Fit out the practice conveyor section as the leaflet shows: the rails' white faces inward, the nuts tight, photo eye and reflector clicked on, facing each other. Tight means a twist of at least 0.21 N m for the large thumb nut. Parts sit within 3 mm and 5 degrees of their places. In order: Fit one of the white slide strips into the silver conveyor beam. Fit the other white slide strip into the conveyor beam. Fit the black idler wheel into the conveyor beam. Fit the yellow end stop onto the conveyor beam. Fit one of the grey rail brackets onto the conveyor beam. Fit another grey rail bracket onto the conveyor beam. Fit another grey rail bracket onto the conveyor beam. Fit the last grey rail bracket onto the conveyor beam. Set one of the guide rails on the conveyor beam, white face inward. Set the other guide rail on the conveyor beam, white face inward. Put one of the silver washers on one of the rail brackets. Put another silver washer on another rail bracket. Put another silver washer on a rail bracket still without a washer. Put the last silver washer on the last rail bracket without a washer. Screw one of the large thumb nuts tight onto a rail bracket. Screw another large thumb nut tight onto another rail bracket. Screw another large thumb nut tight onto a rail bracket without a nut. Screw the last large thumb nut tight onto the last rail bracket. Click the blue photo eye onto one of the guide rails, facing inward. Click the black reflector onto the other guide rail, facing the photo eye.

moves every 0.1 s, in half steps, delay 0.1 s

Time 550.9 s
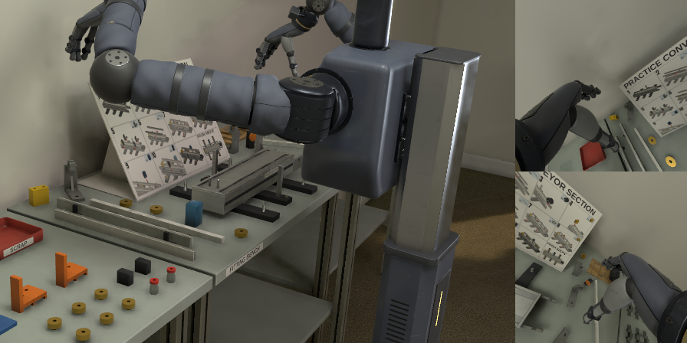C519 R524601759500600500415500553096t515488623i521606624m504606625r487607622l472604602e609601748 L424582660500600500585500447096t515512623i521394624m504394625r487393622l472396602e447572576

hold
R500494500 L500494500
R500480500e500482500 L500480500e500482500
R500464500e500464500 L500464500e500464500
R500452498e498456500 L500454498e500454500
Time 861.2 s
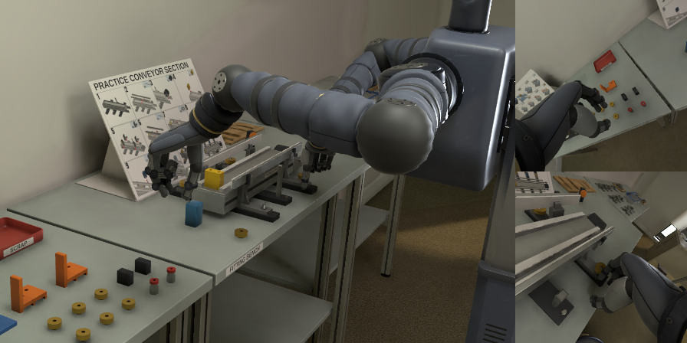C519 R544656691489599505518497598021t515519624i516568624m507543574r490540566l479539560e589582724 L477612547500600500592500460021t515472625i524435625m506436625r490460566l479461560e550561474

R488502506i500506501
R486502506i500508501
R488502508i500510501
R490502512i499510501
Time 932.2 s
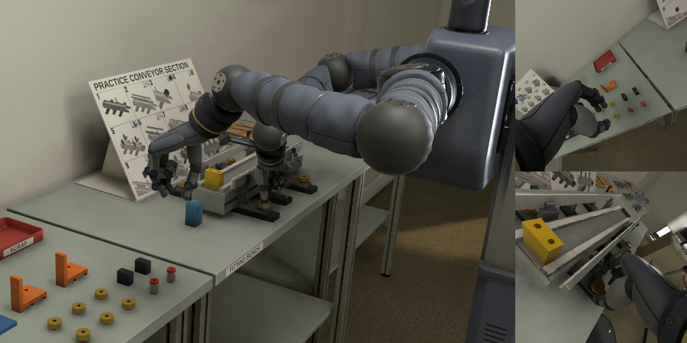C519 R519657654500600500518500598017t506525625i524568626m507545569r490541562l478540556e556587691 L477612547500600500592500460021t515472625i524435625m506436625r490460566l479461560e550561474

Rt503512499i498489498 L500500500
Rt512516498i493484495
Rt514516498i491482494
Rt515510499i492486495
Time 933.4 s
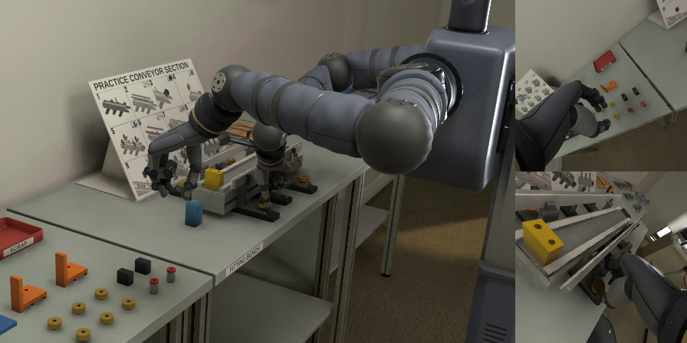C519 R518657654500600500517500598008t503531623i521563626m507545569r490541563l478540556e556587691 L477612547500600500592500460021t515472625i524435625m506436625r490460566l479461560e550561474

Rt512512497i498488495
Rt512501500i498499498
Rt511493501i497506499
Ri498505500
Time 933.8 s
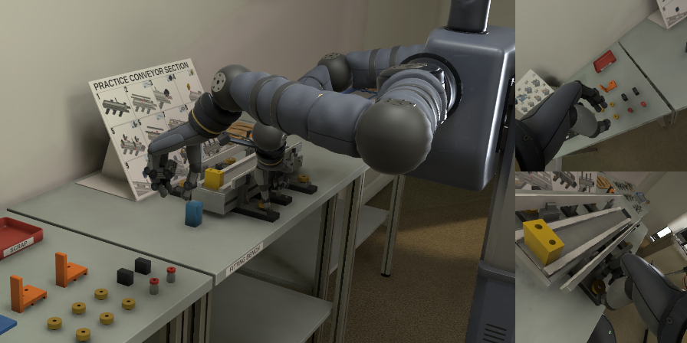C519 R519657654500600500517500599012t506528623i516566625m507545569r490541563l478540556e556587691 L477612547500600500592500460021t515472625i524435625m506436625r490460566l479461560e550561474

hold
hold
hold
hold
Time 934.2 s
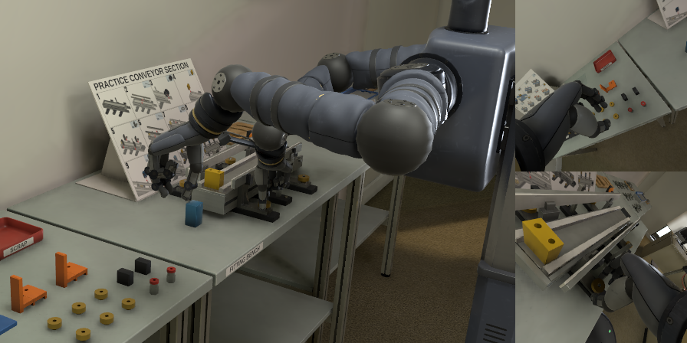C519 R519657654500600500518500598019t514523624i515570626m507545569r490541563l478540556e556587691 L477612547500600500592500460021t515472625i524435625m506436625r490460566l479461560e550561474

Rm500500502r500500501l500500501
Rt501500500m499500502r500500502l500500502
Rm499500502
Rt501497500i500504500m499500502r500500502l500500502
Rm500500502r500499501
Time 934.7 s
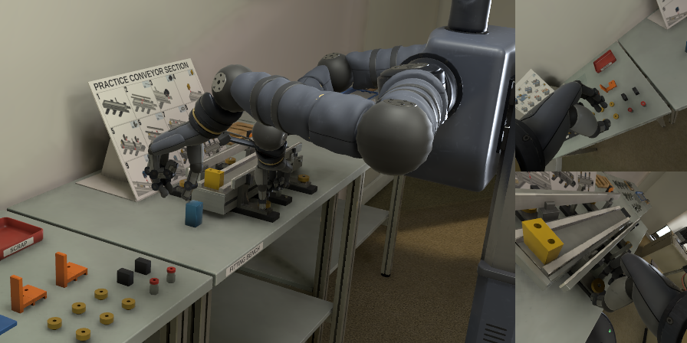C519 R519657654500600500518500598019t515523624i515570626m506545571r490541565l478540558e556587691 L477612547500600500592500460021t515472625i524435625m506436625r490460566l479461560e550561474

Rr500499501
Rm500499501l501499501
R500500500500506500500m500499501
R502500500500516500500
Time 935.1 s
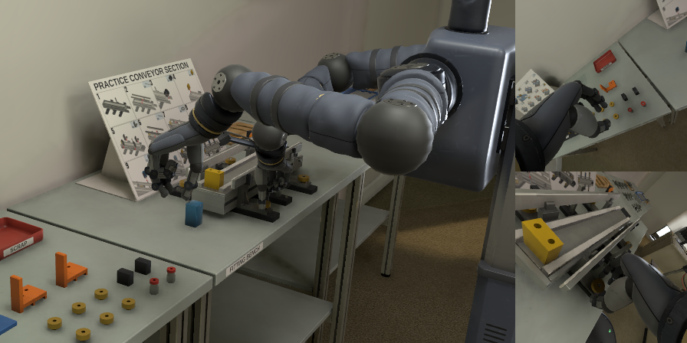C519 R519657654500600500518500598024t515520624i515574626m506544573r490540566l478539559e556587691 L477612547500600500592500460021t515472625i524435625m506436625r490460566l479461560e550561474

R502500500500524500500m500500501e496504492
R500500500500526502500m500500501e492494490
R500500500502522502500e492486492
R500500500500512500500
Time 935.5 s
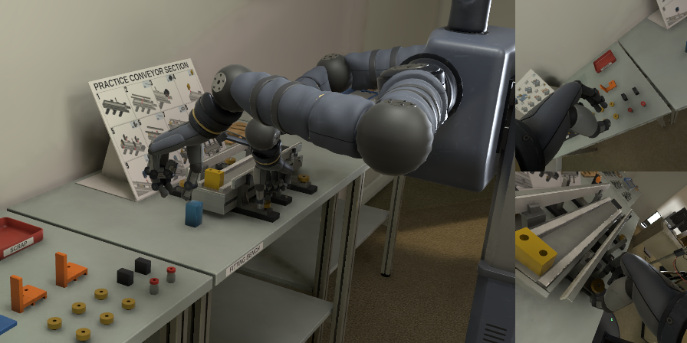C519 R519657654499600500535500594024t515520624i515574626m506544574r490540566l479539560e556588690 L477612547500600500592500460021t515472625i524435625m506436625r490460566l479461560e550561474

hold
hold
Rt500503500i500496500
Rt500504500i500494500
Rt500504500i500494500
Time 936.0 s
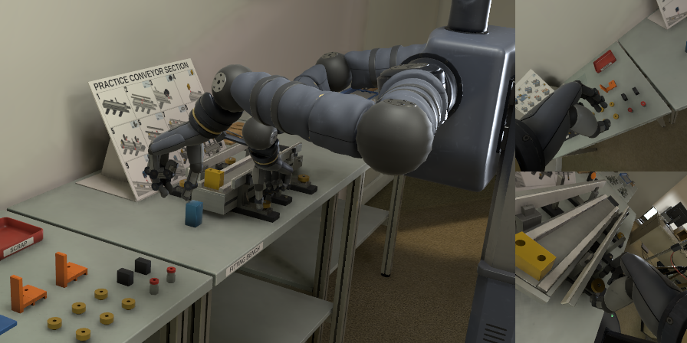C519 R519657654500600500538500593023t515521624i515573626m506544574r490540566l479539560e555587689 L477612547500600500592500460021t515472625i524435625m506436625r490460566l479461560e550561474

Rt500504500i500494499
Rt500503500i500494500
Rt500503500i500499500
Rt500504500
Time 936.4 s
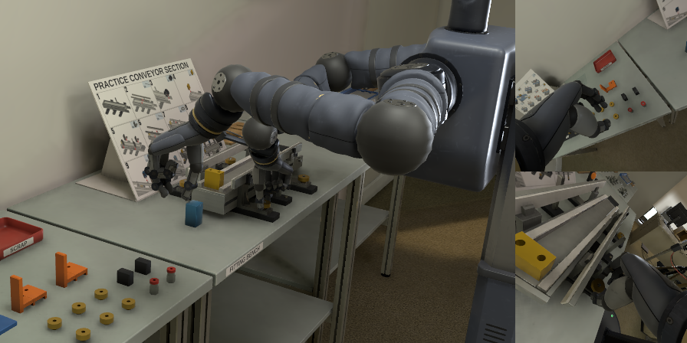C519 R519657654500600500538500593015t515526624i515567626m506544574r490540566l479539560e555587689 L477612547500600500592500460021t515472625i524435625m506436625r490460566l479461560e550561474

hold
Rt500502500i500494499
Rt500508498i501486497m500500497r500500498l500501498
Rt501514496i503481494r500500497l501500497
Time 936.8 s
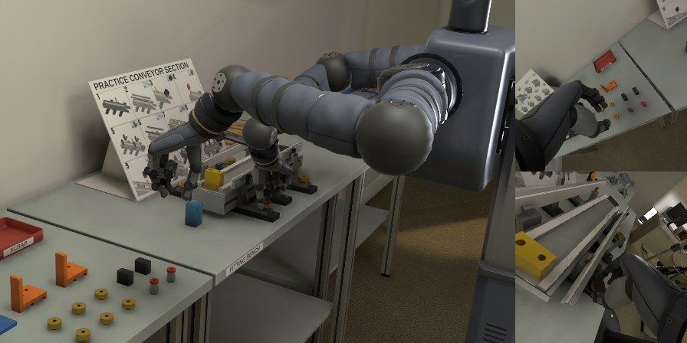C519 R519657654500600500538500593013t515528624i515568626m506544575r490540566l479539560e555587689 L477612547500600500592500460021t515472625i524435625m506436625r490460566l479461560e550561474

Rt501515495i503481494m500500497
Rt501517495i503481494m500500497r500500497l501500497
Rm500500497r500500497
Rm500500497l500500498
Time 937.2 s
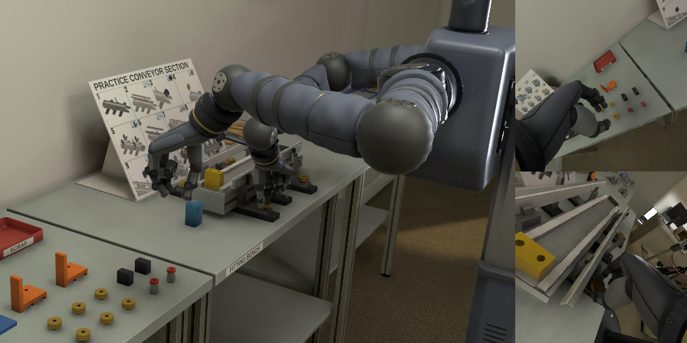C519 R519657654500600500538500593011t515528624i515565625m506544571r490540563l479539556e555587689 L477612547500600500592500460021t515472625i524435625m506436625r490460566l479461560e550561474

Rm500500497r500500497l500500498
hold
Rm500500497r500501497l500501498
hold
Rm500500497l500501498
Rt502516495r499501499
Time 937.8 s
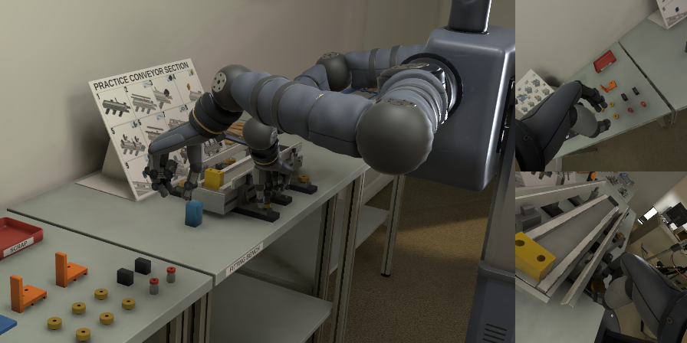C519 R519657654500600500538500593011t515528624i515565625m507544565r491541558l479540552e555587689 L477612547500600500592500460021t515472625i524435625m506436625r490460566l479461560e550561474

hold
Rm500501499r499501499l500501499
hold
hold
Rr500502499
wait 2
Rt501511497i502489497m500500501r500499501l500500501
Rt500497500i500503500m500500502r500498502l500499502
Rt499495500i501505500m500500503r500499503
Rt493497500i506503500r500499503l501499502
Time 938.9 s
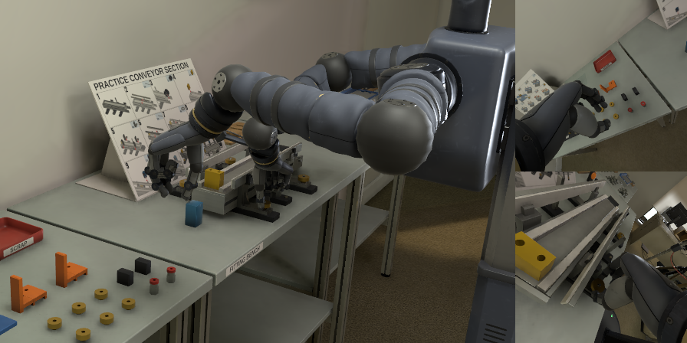C519 R519657654500600500538500593013t515528624i515567626m507545564r490542557l478541551e555587689 L477612547500600500592500460021t515472625i524435625m506436625r490460566l479461560e550561474

Rt487501500i512498500m500500502l501500502
Rt485506500i515494500m500500502r500500502
Rt489508500i510492500
Rt498510500i502490499m500500502r500500501l500500501
